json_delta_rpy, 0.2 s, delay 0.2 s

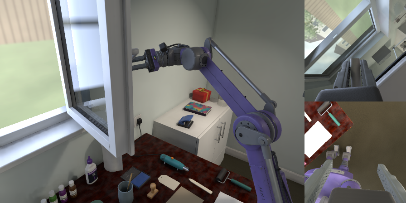R 378 -176 1341, 0 0 -100, 0 -100 0, 80. L 460 610 1451, -16 98 -13, -59 -20 -78, 17. Camera -303 592 1647, 90 -12 -41, -12 -99 1

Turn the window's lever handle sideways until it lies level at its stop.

{"left": {"position": {"x": 4.5, "y": 2.9, "z": 15.3}, "rotation": {"roll": 4.1, "pitch": -6.7, "yaw": -2.2}, "grip": 0.00}}
